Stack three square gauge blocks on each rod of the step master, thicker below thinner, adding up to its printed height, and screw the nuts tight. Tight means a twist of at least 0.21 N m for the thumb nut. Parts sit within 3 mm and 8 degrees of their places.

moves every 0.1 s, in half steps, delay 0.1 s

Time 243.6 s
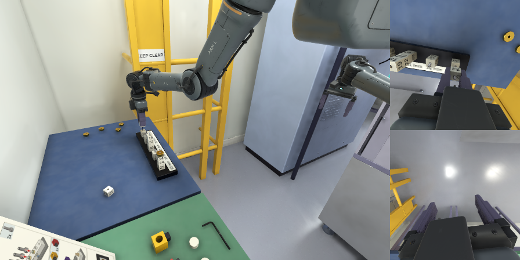C529 R663585455500600500564500423094e667547369 L435611457500600500454500589023e501538401

L498520500
L500512500
L500506500
hold
hold
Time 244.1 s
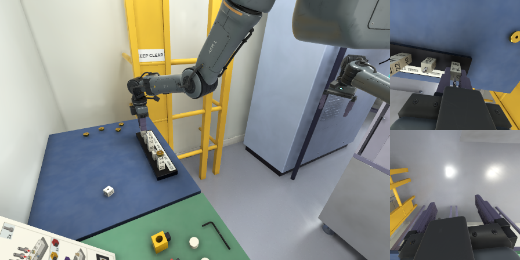C529 R663585455500600500564500423094e667547369 L435616457500600500454500589023e501538402

L500500500500500500517
hold
hold
hold
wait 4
L500494500
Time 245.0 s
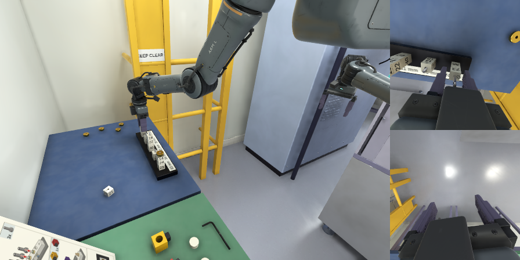C529 R663585455500600500564500423094e667547369 L435616457500600500454500589040e501538402

L500482500
L498464498500498500500
L497444493500492500500
L496434480500490500500
L498438466500488500500
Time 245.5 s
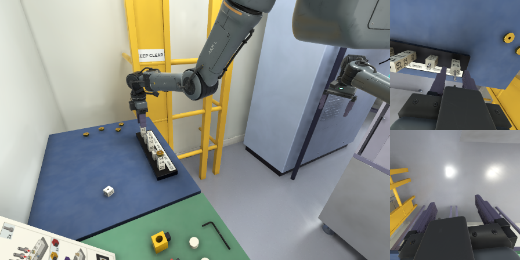C529 R663585456500600500564500423094e667547369 L435606456500600500451500587040e501540397

L496454444500486500500
L491474420500486498500
L489492407498486498500
L490506402498488500500
L490516402500488500500
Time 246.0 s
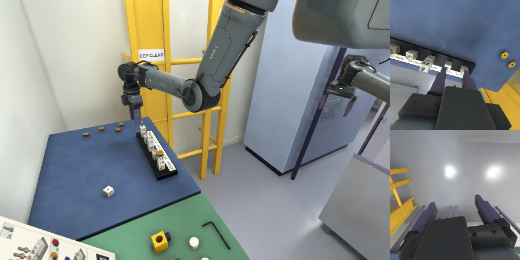C529 R663585455500600500564500423094e667547369 L432597436500600500440500580040e503545382

L490520402500486498500
L488520403500486500500
L488520405498488500500
L490520404498488500500
L488520403500486500500
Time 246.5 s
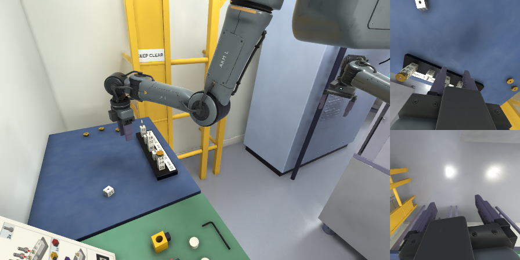C529 R663585455500600500564500423094e667547369 L430602409500600500431500572040e510549372

L490520402500486500500
L490520404498488500500
L489522407498488500500
L489526410500486500500
L491530420500486500500
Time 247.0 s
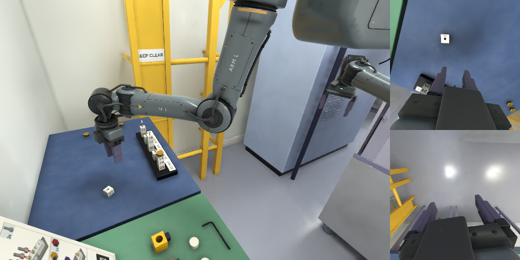C529 R663585455500600500564500423094e667547369 L426608382500600500422500563040e513549369

L494534436498488500500
L495536454498488500500
L496536470500488500500
L497530484500490500500
L499520494
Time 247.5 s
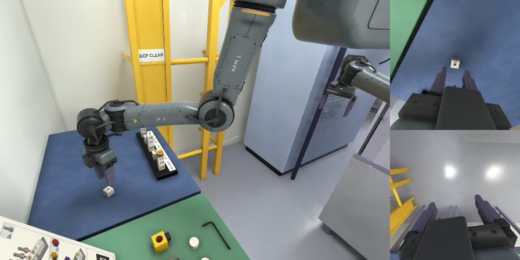C529 R663585455500600500564500423094e667547369 L425618368500600501415500553040e511549372

L500510500
hold
hold
L498500500
hold
L500500500
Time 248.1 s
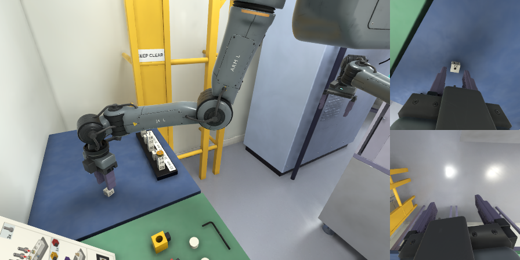C529 R663585455500600500564500423094e667547369 L425620368500600500414500552040e511549372

hold
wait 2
L500512500
L500526500
L500534500
L500534500
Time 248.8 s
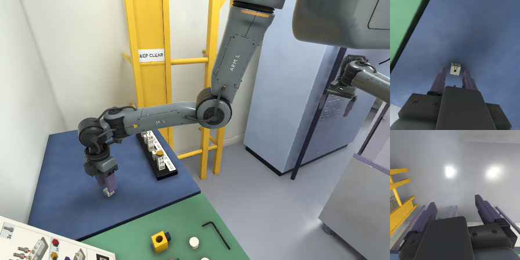C529 R663585455500600500564500423094e667547369 L425625368500600500414500552040e510548374

L500526500
L500516500
hold
L500502500
hold
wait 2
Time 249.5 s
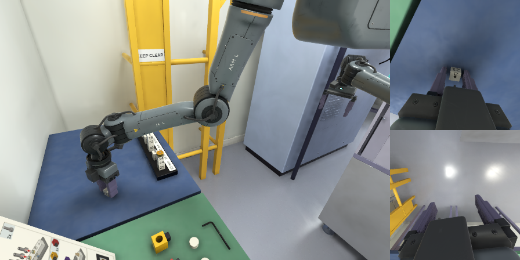C529 R663585455500600500564500423094e667547369 L425629368500600500414500552040e509548376

L500500500500500500460
hold
hold
hold
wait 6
L500492500
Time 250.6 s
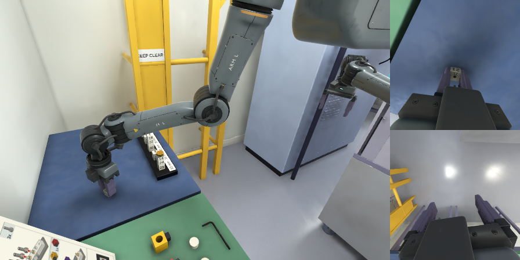C529 R663585455500600500564500423094e667547369 L425629368500600500414500552023e509548376

L500480502500502500500
L501466518500506500500
L504452544500510500500
L507450572500514500500
L510456588500516500500
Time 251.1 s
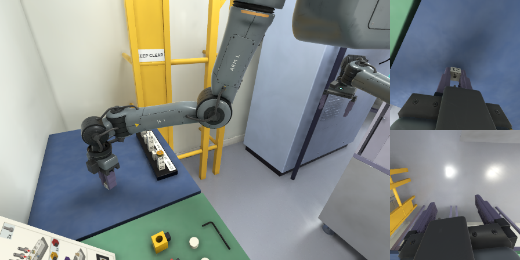C529 R663585455500600500564500423094e667547369 L425620375500600500418500557023e513549373

L512462597500516500500
L511466600500514498500
L509470600502514498500
L509470600502514500500
L511468602500516500500
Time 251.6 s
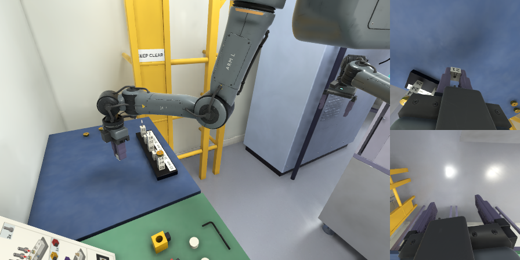C529 R663585455500600500564500423094e667547369 L429610402500600500427500568023e510548375

L513468603500516500500
L511470602502514500500
L511470600502514500500
L511468600500516500500
L511470600500516500500
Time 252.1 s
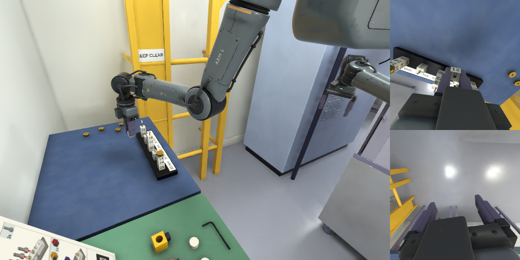C529 R663585455500600500564500423094e667547369 L432602431500600500438500578023e503545384

L509474594502514500500
L510482584502514500500
L507490568500516500500
L506500554500516500500
L505508536502512500500
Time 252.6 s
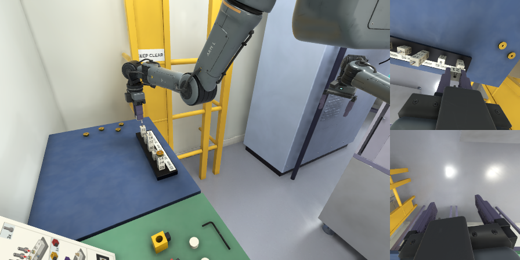C529 R663585455500600500564500423094e667547369 L434597453500600499450501587023e499540396

L503514516
L501512504
hold
hold
hold
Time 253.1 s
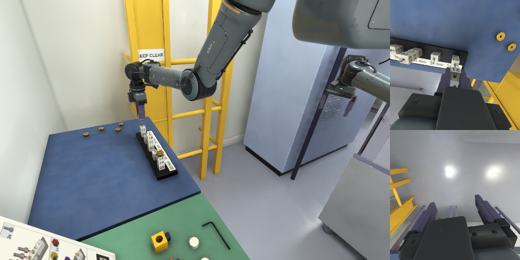C529 R663585455500600500564500423094e667547369 L435599457500600500453500588023e500539398

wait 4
L498502500
L498504500
L500506500
L500508500
L500510500
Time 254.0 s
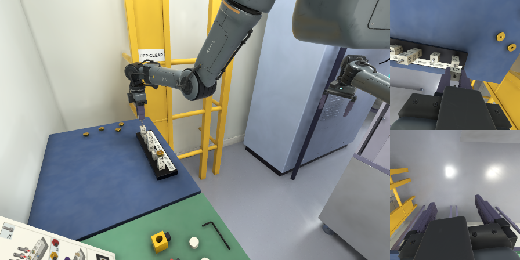C529 R663585455500600500564500423094e667547369 L435601457500600500453500588023e500539399

L500510502
L500510500
hold
hold
hold
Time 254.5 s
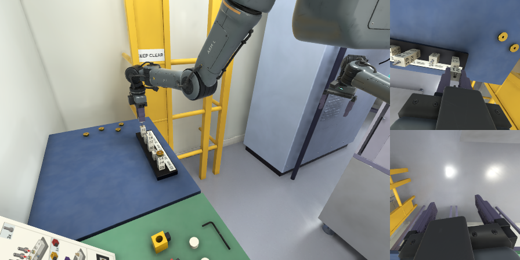C529 R663585455500600500564500423094e667547369 L435603457500600500453500588023e501539400

hold
L500512500
L500524500
L500528500
L500526500
L500520500
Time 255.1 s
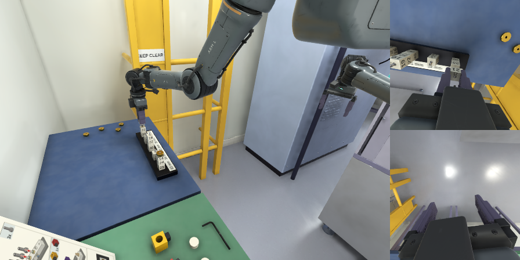C529 R663585455500600500564500423094e667547369 L435608457500600500453500588023e501538401

L500514500
hold
hold
L500500500500500500517
hold
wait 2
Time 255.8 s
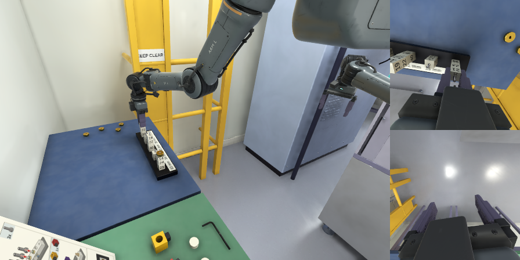C529 R663585455500600500564500423094e667547369 L435610457500600500453500588023e501538402

hold
hold
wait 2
L500498500
L500486500
L500472498
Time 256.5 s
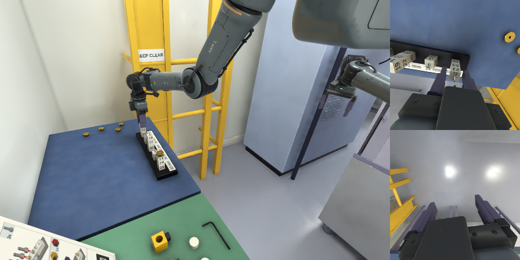C529 R663585455500600500564500423094e667547369 L435609457500600500453500588040e501538401

L500452498
L500440500
L500450502
L500470500
L500486498
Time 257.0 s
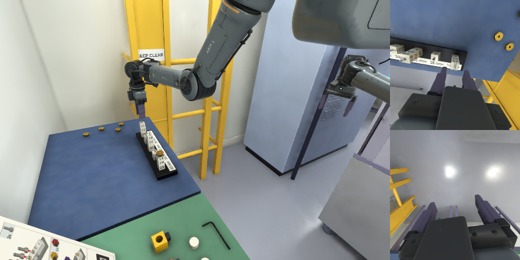C529 R663585455500600500564500423094e667547369 L435597457500600500453500588040e499539398

hold
hold
L502500502
B499501499
B497505496
B493514489
